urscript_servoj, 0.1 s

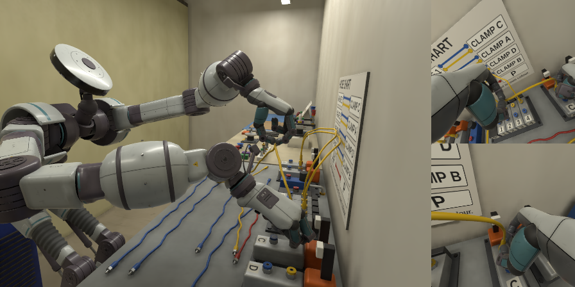R joints 121 45 -79 76 57 -57 83, 1029 -292 75, 30 41 -86, 81 -58 1, 0, tips 25 43 132, 27 69 135, 9 56 78. L joints 139 6 -80 61 60 -85 58, 958 -117 262, 8 2 -100, -99 -7 -8, 0, tips 25 -48 134, 28 -66 137, 9 -56 79. Torso joints 281. Base. Camera 1027 -892 433, -30 93 -22, 95 32 1
servoj([2.1094, 0.7803, -1.3842, 1.3252, 0.9920, -0.9978, 1.4538]) # right
rq_move(255) # right
set_thumb([0.025, 0.043, 0.132]) # right
set_index([0.027, 0.069, 0.135]) # right
set_middle([0.009, 0.056, 0.078]) # right
servoj([2.4182, 0.1090, -1.3929, 1.0729, 1.0386, -1.4750, 1.0037]) # left
rq_move(255) # left
set_thumb([0.025, -0.048, 0.134]) # left
set_index([0.028, -0.066, 0.137]) # left
set_middle([0.009, -0.056, 0.079]) # left
set_torso([0.281])
set_base([0.000, 0.000, 0.0000])

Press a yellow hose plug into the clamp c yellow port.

servoj([2.0985, 0.7734, -1.3909, 1.3169, 0.9898, -0.9920, 1.4535]) # right
set_thumb([0.026, 0.057, 0.126]) # right
set_index([0.030, 0.055, 0.128]) # right
servoj([2.4175, 0.1050, -1.3932, 1.0628, 1.0392, -1.4719, 0.9982]) # left
set_thumb([0.025, -0.056, 0.130]) # left
set_index([0.029, -0.057, 0.131]) # left
set_middle([0.009, -0.055, 0.079]) # left
set_base([0.000, 0.000, -0.0003])
